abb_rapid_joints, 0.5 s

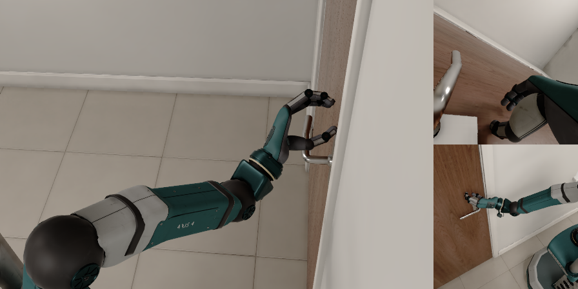R joints -51 15 116 -58 -63, 484 490 1122, 95 32 -1, -26 81 53, 35, tips 19 26 123, 21 76 125, 4 76 125. Torso joints 478. Camera 410 -205 1888, -13 62 -77, 99 12 -7
MoveAbsJ [-51.0,14.9,115.6,-58.3,-63.1], vmax, fine, tool0;
g_MoveTo 34.8;
Set_thumb [19.0,26.3,123.3];
Set_index [21.1,76.0,125.2];
Set_middle [4.1,76.2,125.2];
Set_torso [478.3];

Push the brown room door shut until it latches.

MoveAbsJ [-51.1,15.4,115.3,-59.0,-62.8], vmax, fine, tool0;
g_MoveTo 46.8;
Set_thumb [12.0,16.0,124.9];
Set_index [21.1,71.0,125.2];
Set_middle [4.1,71.2,125.2];
